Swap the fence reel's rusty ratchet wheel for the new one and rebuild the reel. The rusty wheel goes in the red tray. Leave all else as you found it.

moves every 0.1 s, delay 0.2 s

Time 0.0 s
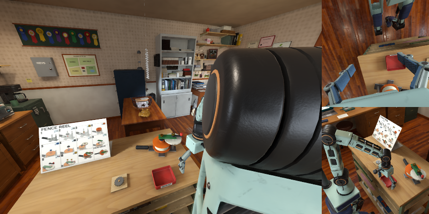C523 R542620346500600500408500460138e522509271

hold
R492499501501500501500
R480497503503499501500
R469496504504499502500
R465496504504499503500
R463495506504499503500
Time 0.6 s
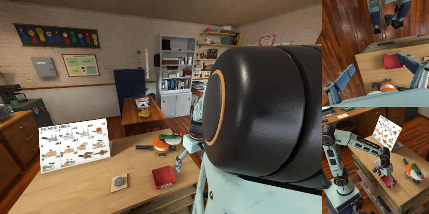C523 R534619347498600504409500459138e521509268

R461494507505499503500
R459494506506499503500
R458494506506499504500
R455494507506499504500
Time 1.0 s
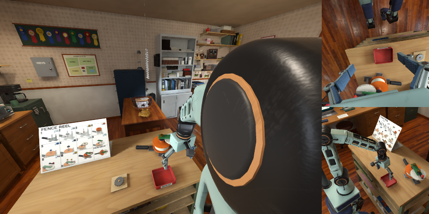C523 R520617349495599510409500458138e520509264

R452495507506499504500
R451494507506498504500
R451494507506498504500
R450494508507498505500
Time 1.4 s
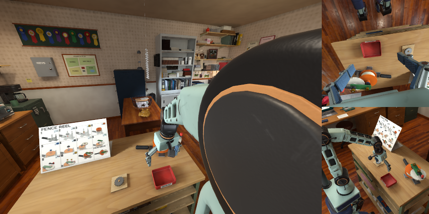C523 R500615352490598518410499456138e519509261

R449493508507499505500
R448492508507499505500
R447492508507498504500
R446493508507498504500
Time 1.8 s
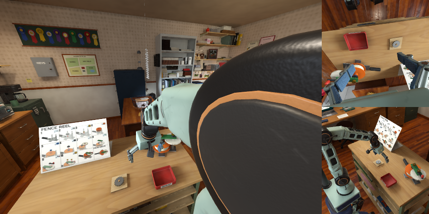C523 R478612355485595528411499455138e519509261

R445493508507498505500
R445493509507498505500
R446493508508498505500
R445492508508498505500
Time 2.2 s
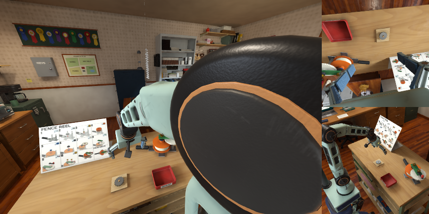C523 R451608359478590538412498452138e516509269

R445491509507498505500
R447491510507498504500
R449493509507498504500
R449493507507499505500
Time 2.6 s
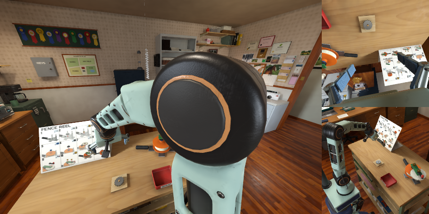C523 R431605362472585545413498450138e512510277

R449493508507499505500
R450493508508498504500
R452494508507498504500
R454494507507499504500
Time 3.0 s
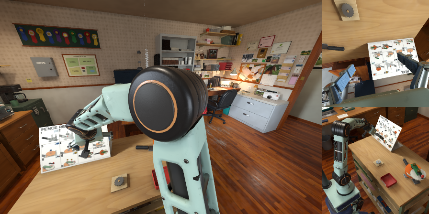C523 R405601366466577553415499448138e501514290

R456494508507499504500e475512515
R457494507507499504500
R459494508506499503500
R461494507506498503500
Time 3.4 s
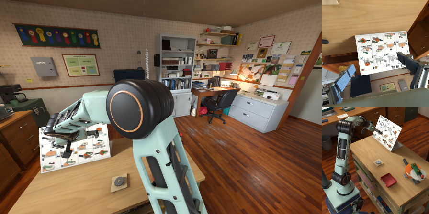C523 R388599368462571559415499447138e492518295

R466494508506499503500
R469494507505499503500
R469495506505499503500
R478496504
